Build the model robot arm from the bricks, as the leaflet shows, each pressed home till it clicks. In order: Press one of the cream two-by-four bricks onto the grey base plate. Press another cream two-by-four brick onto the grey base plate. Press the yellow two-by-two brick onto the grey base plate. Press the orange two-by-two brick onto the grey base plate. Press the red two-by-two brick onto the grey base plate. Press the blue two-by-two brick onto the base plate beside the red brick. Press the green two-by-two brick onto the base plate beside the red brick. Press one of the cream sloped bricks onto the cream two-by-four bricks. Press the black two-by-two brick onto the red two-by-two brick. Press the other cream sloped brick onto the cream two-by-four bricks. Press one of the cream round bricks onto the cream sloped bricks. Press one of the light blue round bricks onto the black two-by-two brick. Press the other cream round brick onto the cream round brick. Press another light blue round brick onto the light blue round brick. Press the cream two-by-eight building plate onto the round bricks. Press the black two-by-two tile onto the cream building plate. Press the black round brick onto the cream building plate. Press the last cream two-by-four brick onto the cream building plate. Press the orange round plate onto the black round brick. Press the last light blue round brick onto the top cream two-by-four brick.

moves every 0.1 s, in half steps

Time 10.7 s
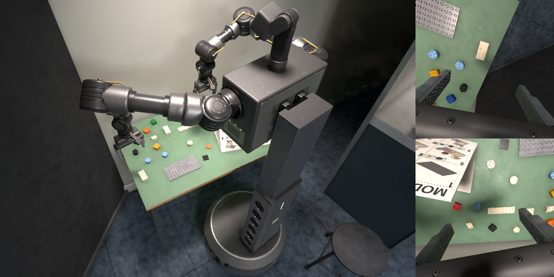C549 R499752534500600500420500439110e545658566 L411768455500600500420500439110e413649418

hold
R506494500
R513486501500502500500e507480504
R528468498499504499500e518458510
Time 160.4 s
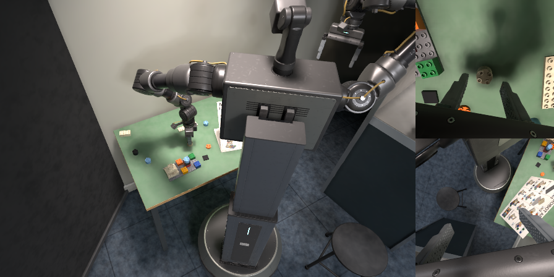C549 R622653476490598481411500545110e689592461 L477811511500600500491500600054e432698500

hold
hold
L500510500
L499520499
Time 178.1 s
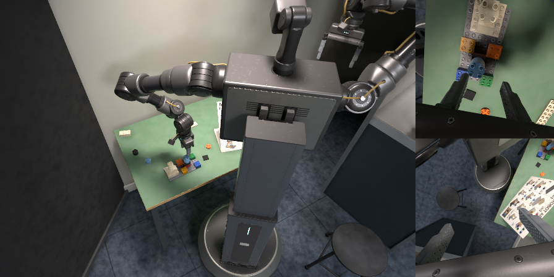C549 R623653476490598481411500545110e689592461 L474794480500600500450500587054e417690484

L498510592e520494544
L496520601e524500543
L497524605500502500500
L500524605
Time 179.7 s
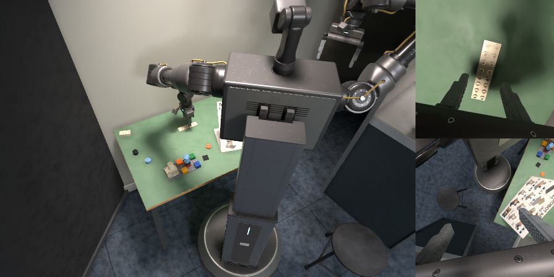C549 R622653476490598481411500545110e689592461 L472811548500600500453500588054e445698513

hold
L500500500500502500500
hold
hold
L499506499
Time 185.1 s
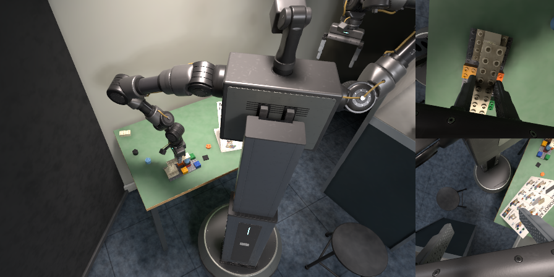C549 R623653476490598481411500545110e689592461 L464800467500600500450500587031e413687475

L503500500
hold
L500500503
L497500500
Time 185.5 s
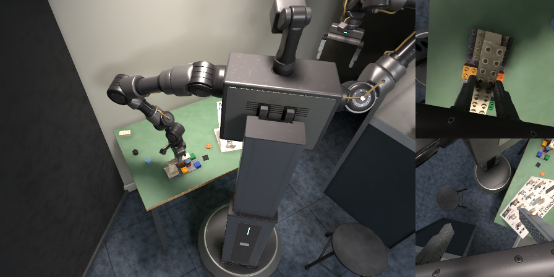C549 R622653476490598481411500545110e689592461 L464800467500600500450500587031e413688475

L497502497
L500502494500498500500
hold
L504502498500500500500
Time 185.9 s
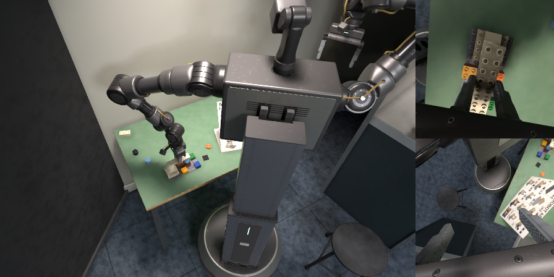C549 R623653476490598481411500545110e689592461 L464800467500600500450500586031e413687475

L504502501500502500500
L502502504
L497502506
L495502503
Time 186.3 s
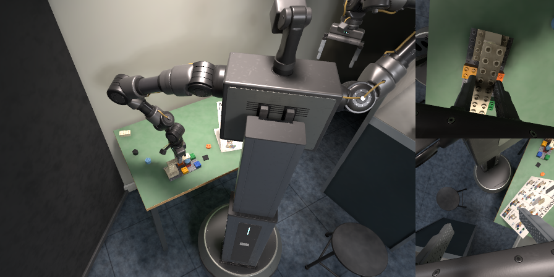C549 R623653476490598481411500545110e689592461 L464800467500600500450500587031e413688475

L496502499
L497502495
L500504494
L501504499
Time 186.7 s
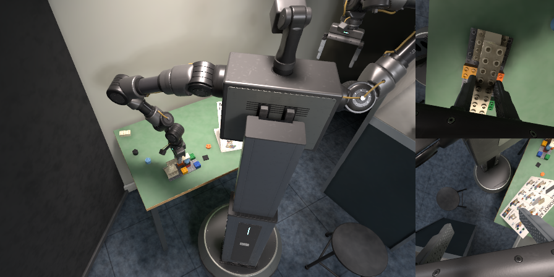C549 R623653476490598481411500545110e689592461 L464800467500600501450499587031e413687474

L501506501
L501514501
L500524503
L500528503
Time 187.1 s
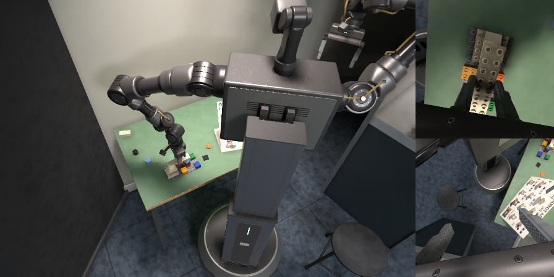C549 R623653476490598481411500545110e689592461 L464801467499600501450499587031e413688475

L500526503
hold
hold
hold
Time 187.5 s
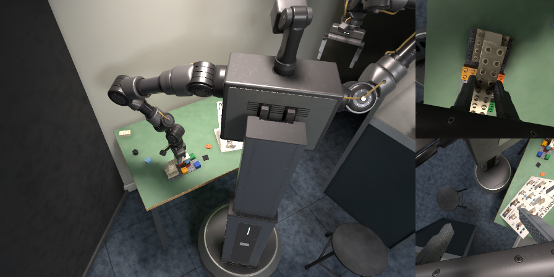C549 R623653476490598481411500545110e689592461 L464802467499600501450499587031e413689475

hold
L499512501
L500506500499500499517
L500504500
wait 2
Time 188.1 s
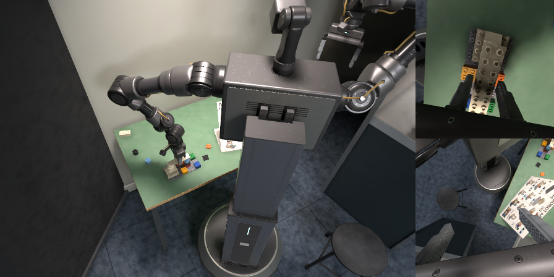C549 R622653476490598481411500545110e689592461 L464802467500600500450500587046e413689475

hold
hold
hold
hold
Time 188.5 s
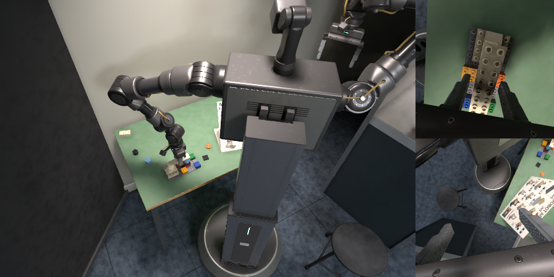C549 R623653476490598481411500545110e689592461 L464802467500600500450500587048e413689475

L499490501
L500476503
L507460504
L522450509500502500506
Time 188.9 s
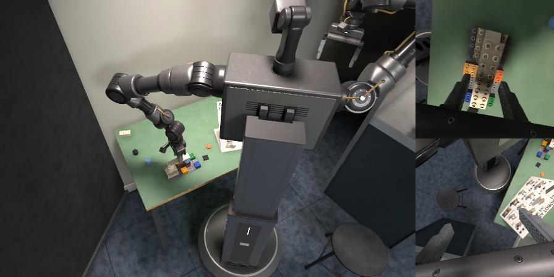C549 R622653476490598481411500545110e689592461 L465796467500600500450500587048e412686475

L545458522500506500500e513502533
L569478534500510500500e536534559
L585494543500512500500
L589504545500512500500
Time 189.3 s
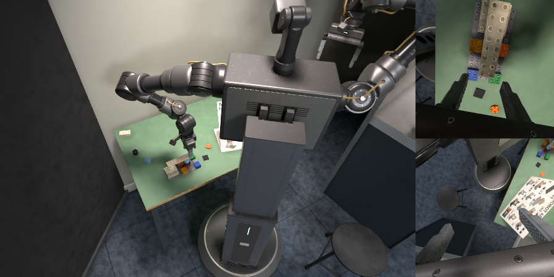C549 R622653476490598481411500545110e689592461 L480791475501600500457500590054e418691485

L589516547499512501500
L585530546499512501500
L572548537501510501500
L555564528501510501500
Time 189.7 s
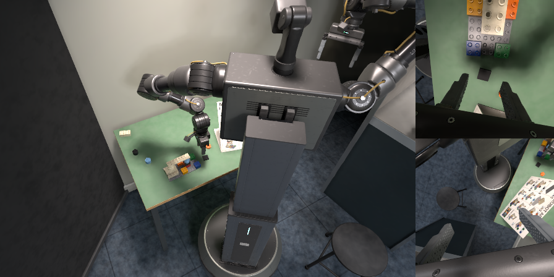C549 R623653476490598481411500545110e689592461 L496799484500600501464500593054e436704500

L537566519500510500500e547538513
L525560514500508500500
L512542508
L506526503
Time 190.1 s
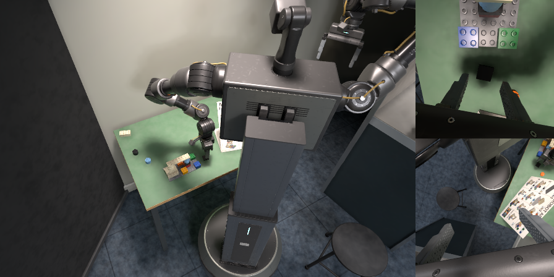C549 R622653476490598481411500545110e689592461 L500810486500600500469500595054e444711501

L503512500
hold
hold
hold
L497506500
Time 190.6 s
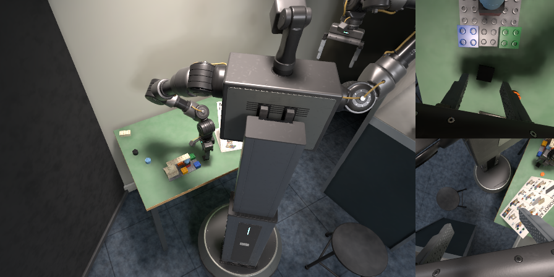C549 R623653476490598481411500545110e689592461 L501811486500600500468499595054e444712501

L497516500
L497528500
L500536500500502500500
L500530500
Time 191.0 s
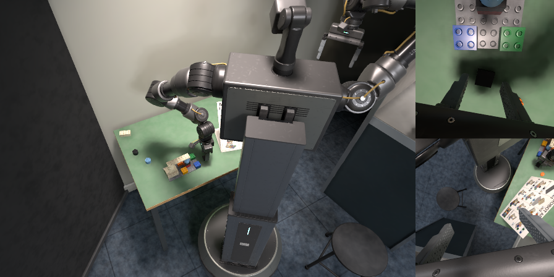C549 R623653476490598481411500545110e689592461 L500817487500600500469500595054e445714499

L500522500
L500516500
L500510500
L500506500
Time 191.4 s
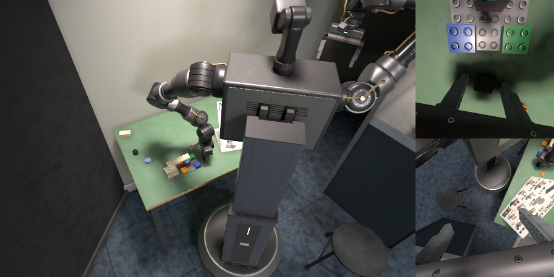C549 R623653476490598481411500545110e689592461 L500821487500600500469500595054e446715498

L500504500
hold
hold
L499500499500500500460
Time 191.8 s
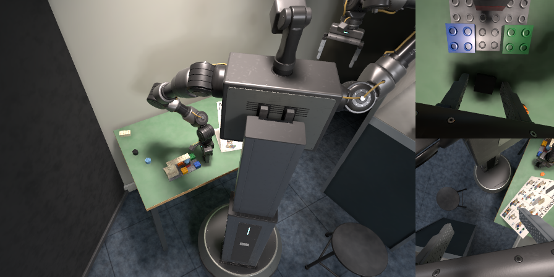C549 R623653476490598481411500545110e689592461 L500821487500600500469500595054e446716498

L499500499500500500460
L500500500500500500460
L500500500500500500460
L500500500500500500469
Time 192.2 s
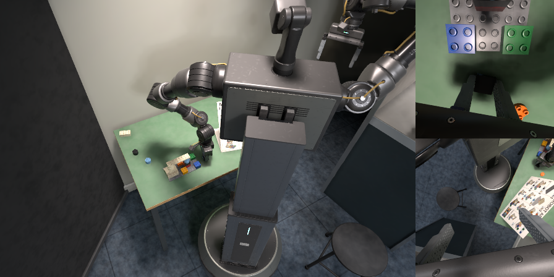C549 R622653476490598481411500545110e689592461 L500821486500600500469500595031e446716498

hold
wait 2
L500488500
L499474501
L496450502500498500500
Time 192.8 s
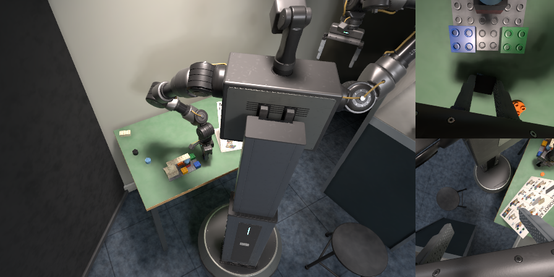C549 R623653476490598481411500545110e689592461 L500817487500600500469500595031e445715498

L490430499e475464516
L467420498500494500500e458450511
L446416495500490500500
L428426487497488500500
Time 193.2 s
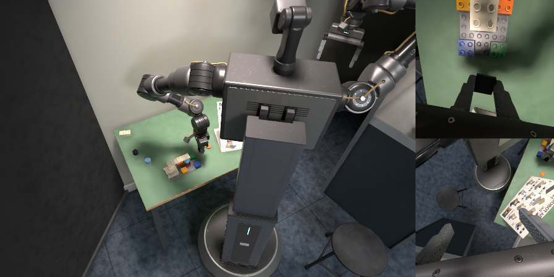C549 R623653476490598480411500545110e689592461 L492800486500600501464499593031e436705499

L416438476499488501500
L413458460500488500500
L413474447500488500500
L417486437500488500500
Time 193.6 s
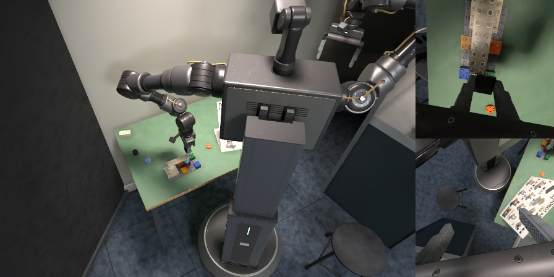C549 R622653476490598480411500545110e689592461 L474792477500600500456500590031e419691487

L422496431501490499500
L434508439501492499500
L448516453500492500500
L472520475
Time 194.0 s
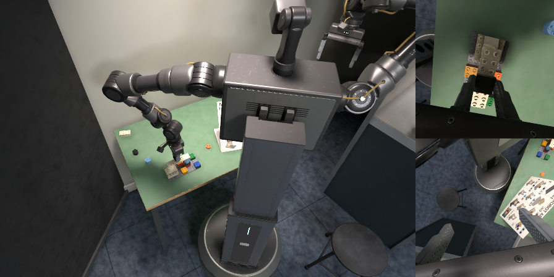C549 R622653476490598481411500545110e689592461 L461794465500600500450500587031e410682473

L490522491
L499514499
hold
hold
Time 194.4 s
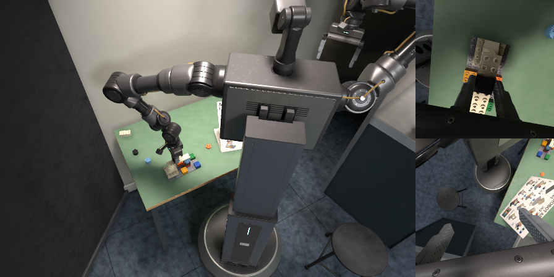C549 R623653476490598480411500545110e689592461 L461797464500600500450500587031e410683473

hold
L499504501
L496506502
hold
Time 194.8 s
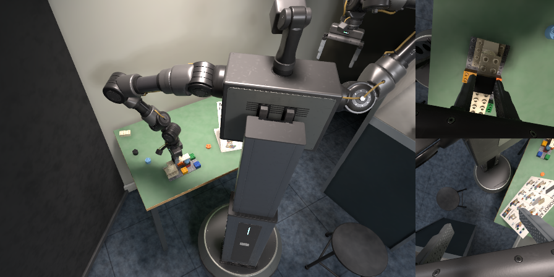C549 R622653476490598481411500545110e689592461 L460797464500600500450500587031e411683473

L497502500
hold
L497502500
L499502501
L502500504
